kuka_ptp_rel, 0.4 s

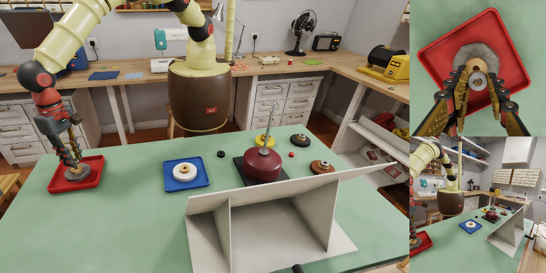R joints 53 51 17 58 0 53 71, 489 -612 79, 1 0 -100, -82 57 -1, 26. Torso joints 255. Base. Camera 1150 -380 547, -77 28 -57, 33 94 0

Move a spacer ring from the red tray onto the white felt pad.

PTP_REL {A1 -4.14, A2 -5.27, A3 3.02, A4 6.13, A5 -0.16, A6 -3.54, A7 -23.99}
GRIP(0.8)
